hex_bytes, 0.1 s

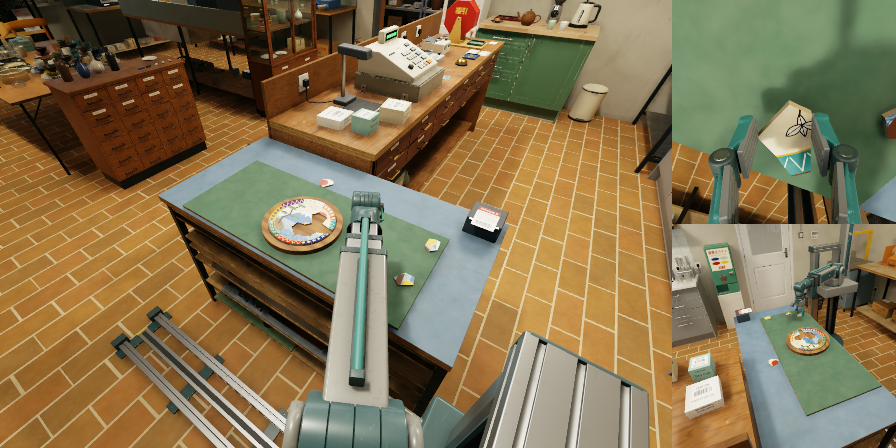R 77 733 623, 0 100 0, 100 0 -7, 44. Base. Camera 1601, 0 68 74, 100 0 0

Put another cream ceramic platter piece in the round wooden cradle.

8FD75A8047FD7FF6ED98F800800800
